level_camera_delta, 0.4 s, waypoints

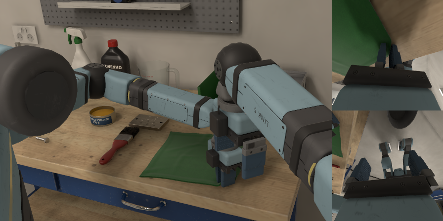R 103 397 630, 0 100 0, 34 0 -94, 94. L 111 620 875, 0 100 0, 41 0 -91, 12. Camera 1536, -3 43 90, 100 7 0

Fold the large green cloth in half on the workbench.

R500500500 L497495503500500500494
